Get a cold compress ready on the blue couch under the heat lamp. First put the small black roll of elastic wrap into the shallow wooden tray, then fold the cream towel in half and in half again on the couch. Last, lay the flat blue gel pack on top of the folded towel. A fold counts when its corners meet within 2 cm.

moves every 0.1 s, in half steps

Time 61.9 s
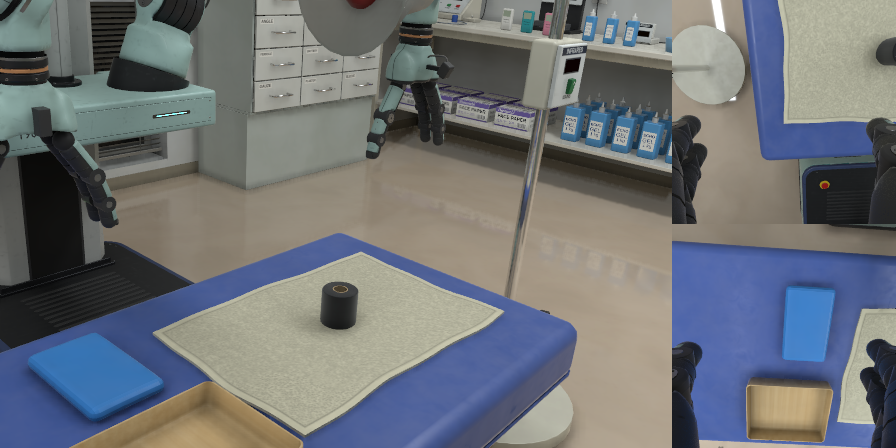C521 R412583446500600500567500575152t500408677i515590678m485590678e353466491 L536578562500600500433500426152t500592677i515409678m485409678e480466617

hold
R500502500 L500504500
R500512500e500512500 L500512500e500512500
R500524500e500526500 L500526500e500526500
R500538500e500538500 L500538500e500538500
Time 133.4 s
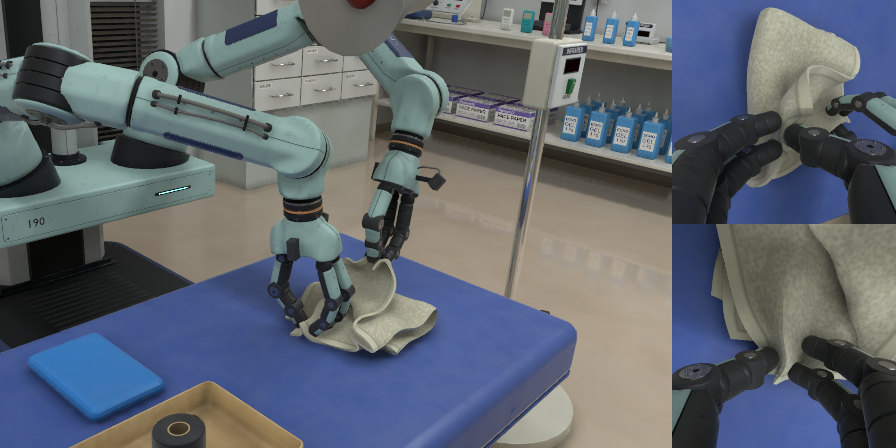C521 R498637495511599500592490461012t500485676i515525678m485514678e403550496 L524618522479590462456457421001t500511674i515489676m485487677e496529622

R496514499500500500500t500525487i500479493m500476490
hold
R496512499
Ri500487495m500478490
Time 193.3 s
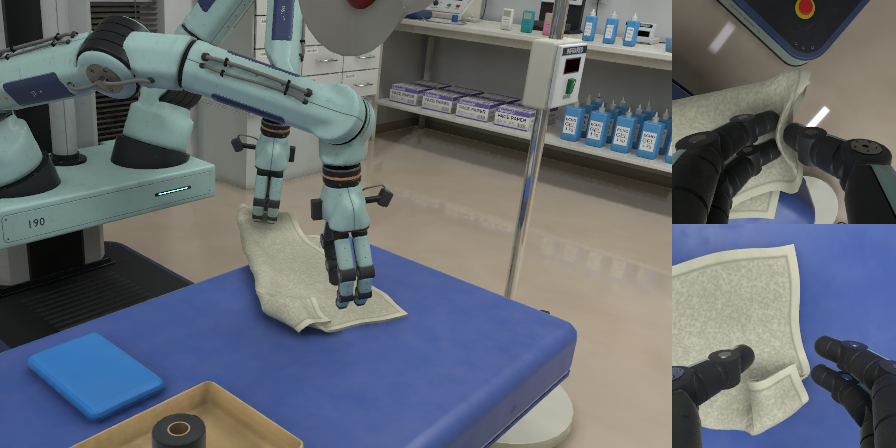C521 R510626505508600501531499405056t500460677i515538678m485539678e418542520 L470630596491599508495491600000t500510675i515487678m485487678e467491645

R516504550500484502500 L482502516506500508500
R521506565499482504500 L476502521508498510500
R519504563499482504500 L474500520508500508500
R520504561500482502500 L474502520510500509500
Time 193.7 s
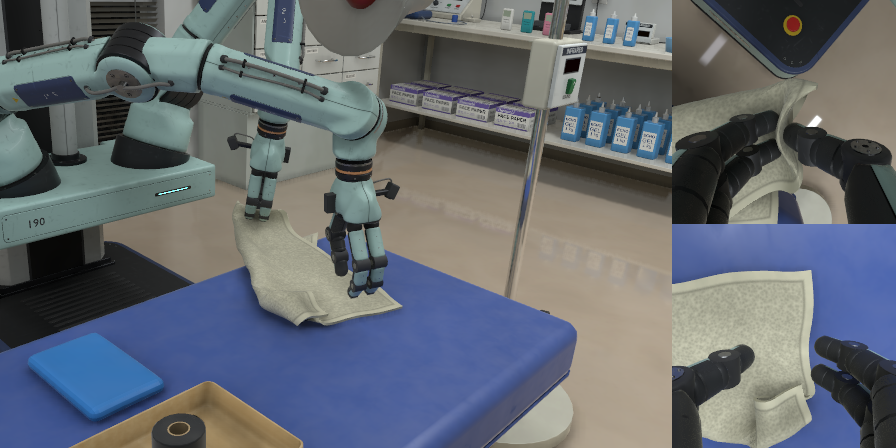C521 R515627518505600502543499410056t500460677i515539678m485539678e423545527 L464630600485598514496486599000t500510676i515487678m485488678e468491645

R520504561500482502500 L475502518510500511500
R522504561500482502500 L475502518510500511500
R520506561500484502500 L479500519508500508500
R511504538500490502500 L485500511505500505500
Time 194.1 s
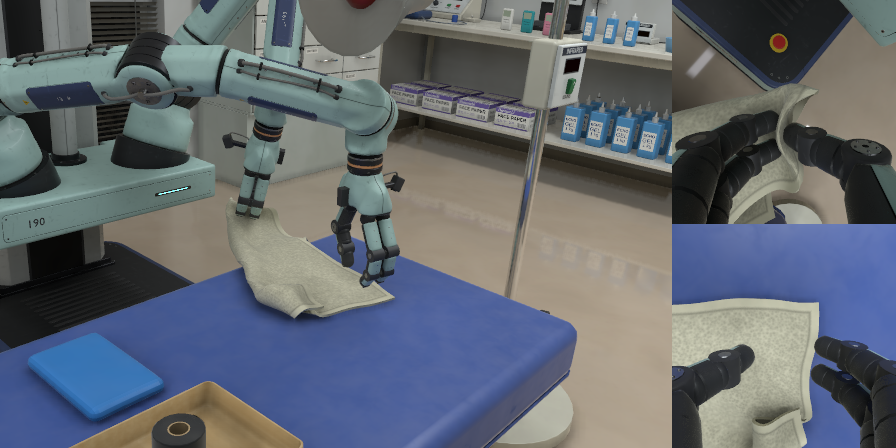C521 R519628530504600502554500416056t500460677i515538678m485539678e427549536 L460631604479596520497479598000t500510676i515487678m485488678e469492644

hold
R500500500
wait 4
R500498500
hold
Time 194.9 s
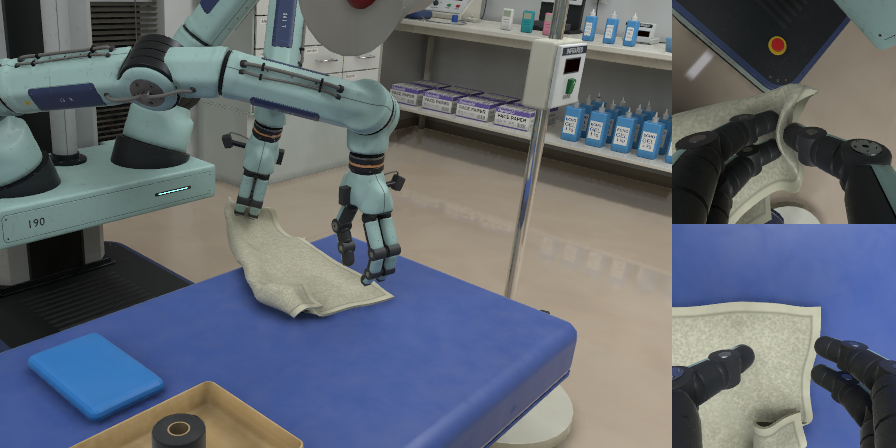C521 R519628531503600502554500416056t500460677i515539678m485539678e428550537 L459631604478596520497479598000t500510676i515487678m485488678e470493643

hold
hold
R507516512498500501500 L503500497
R513532522497500503500 L508500494
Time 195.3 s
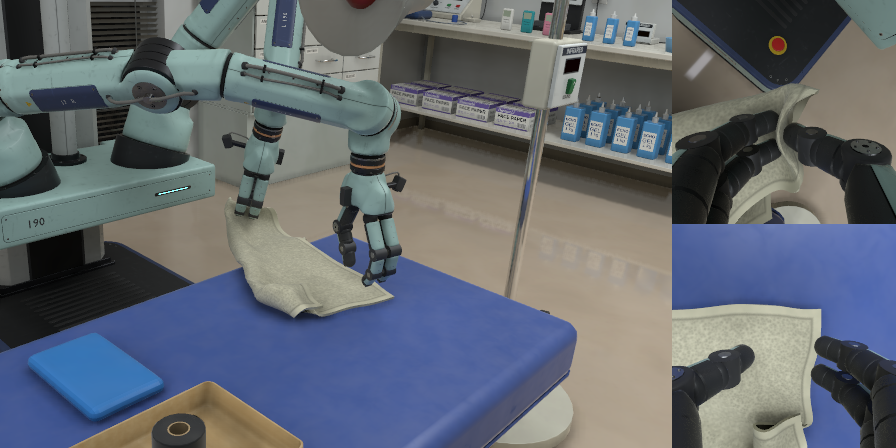C521 R519629532503600501554500416056t500460677i515539678m485539678e429552539 L460631604478596520497479598000t500510676i515487678m485488678e470493643

R516540527495500503500 L510500492
R515536520495500503500 L508500494
R511530515 L506500493
R506530510 L508500492
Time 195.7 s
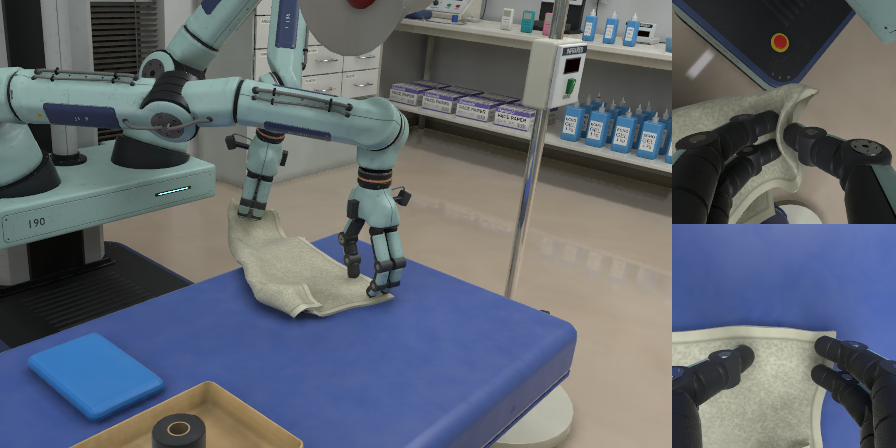C521 R522637536501600499554499416056t500460677i515539678m485539678e433566549 L461631603478596520497479598000t500510676i515487678m485488678e471493642

R502518500 L508498494
hold
Rt500501500
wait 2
R502510500t500502500i500498500m500498500 L500500498
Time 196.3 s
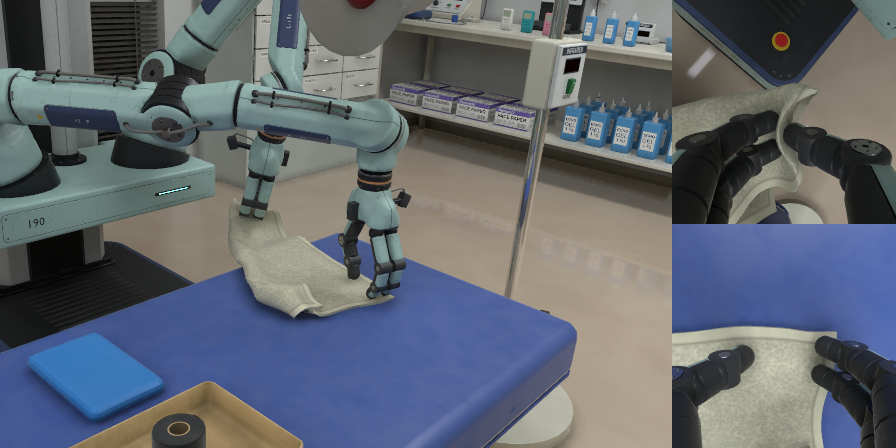C521 R522637536501600499554499416056t500460676i515539678m485539678e434568549 L462631602478596520497479598000t500510676i515487678m485488678e471494642

R502508500498498500500t500505500i500495500m500495500e500496498 L503500497
Re499494498 L505500495
Ri500495500m500495500 L505500497
Rt500505500i500495500m500495500 L505500497
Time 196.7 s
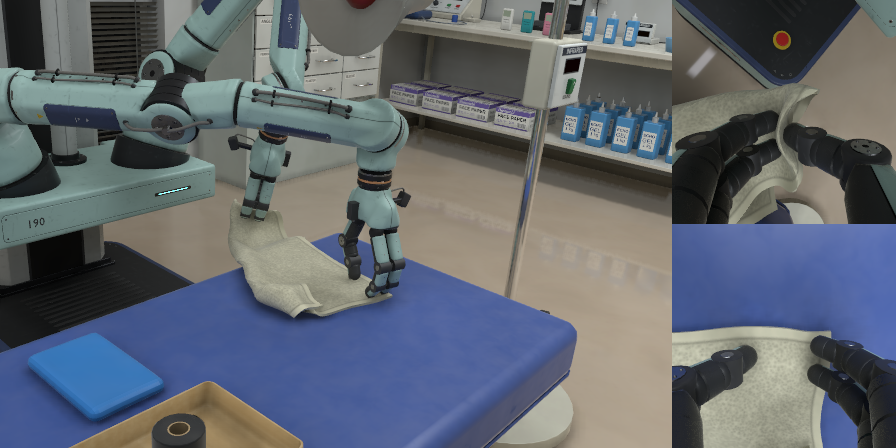C521 R522637536501600499555499417049t500463676i515534678m485534678e433567549 L463631601478596520497479598000t500510676i515487678m485488678e471494642

Ri500495500m500495500 L505500495
Rt500505500i500495500m500495500 L505500495
Rt500505500i500495500m500495500 L505500495
Ri500495500m500495500 L505500495
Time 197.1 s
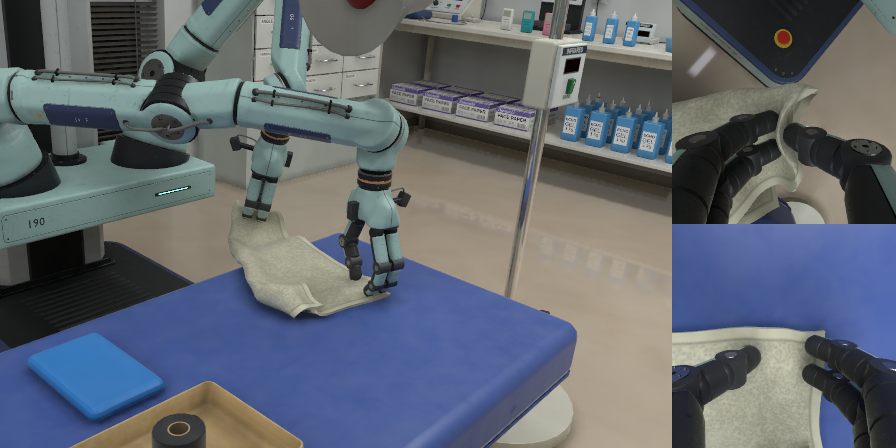C521 R522637536501600499555499416041t500466676i515529678m485529678e433567549 L464631601478596520497479598000t500510676i515487678m485488678e472494641

R500508498498500500500t500505500i500495500m500496500 L503500495
Ri500495500m500496500 L503500497
Rt500499500i500495500m500496500 L505500497
Ri500495500m500495500 L505500497
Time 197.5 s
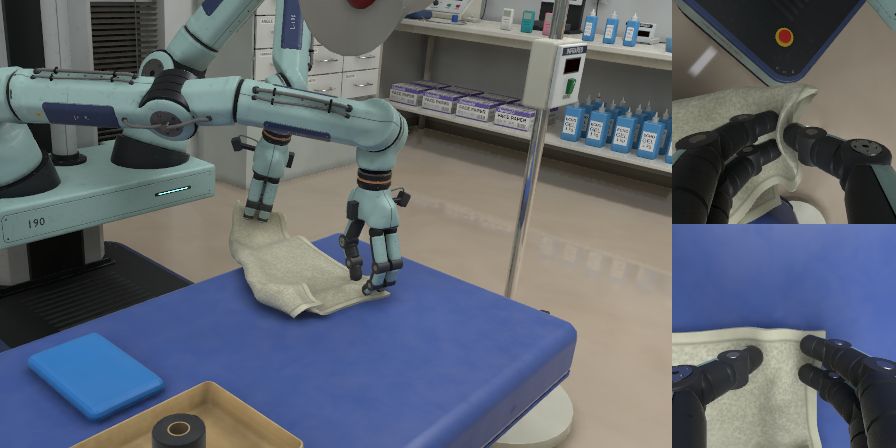C521 R522637536501600499555498416034t500468676i515524678m485525678e433566548 L465631600478596520497479598000t500510676i515487678m485488678e472495641

R502510499498500500500t500499500i500495500m500495500 L505500495
Ri500494500m500495500 L505500495
R500508500498500500500t500499500i500494499m500495500 L505500495
Ri500493499m500495500 L505500497
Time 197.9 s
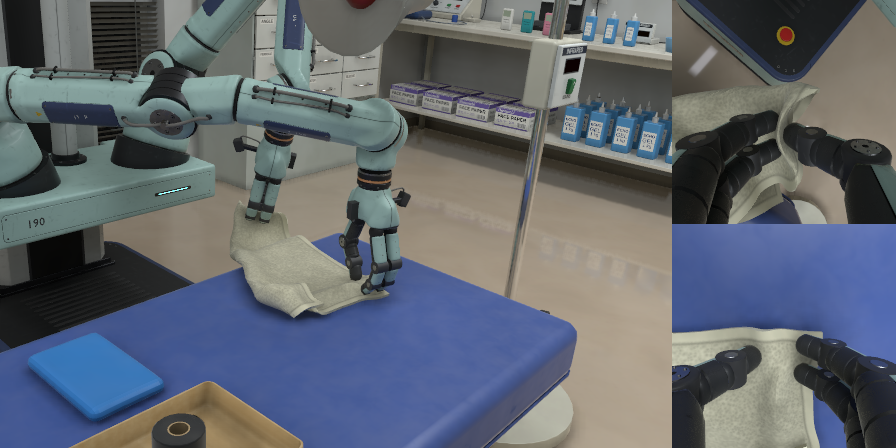C521 R522637536501600498555498416031t500467676i515520679m485520678e433565548 L466631599478596520497479598000t500510676i515487678m485488678e472495640

R500510500498500500500i500493499m500495500 L503500497
Rm500495500
R500508500498500500500t500499501i500493499m500494500 L500500498
Ri500494500m500494500
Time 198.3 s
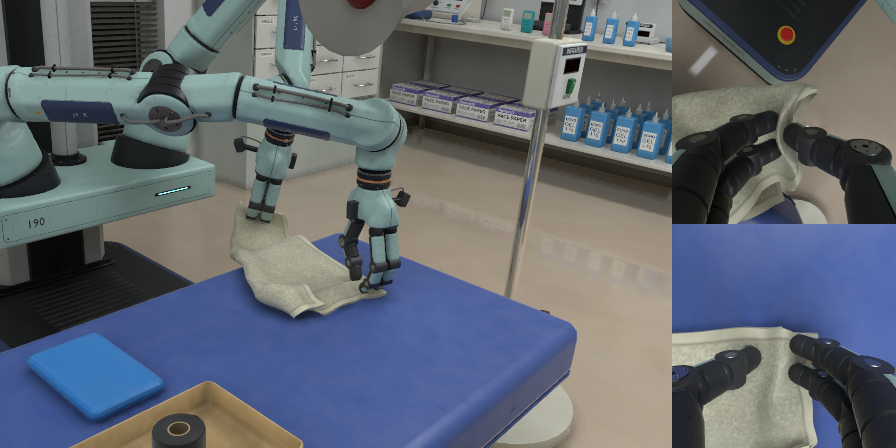C521 R522637536502600498555497416025t500466676i515514678m485515678e433563547 L466631598478596520497479598000t500510676i515487678m485488678e473495640

Ri500495500m500494500
Ri500495500m500494500
Ri500494500m500494500
Ri500495500m500494500
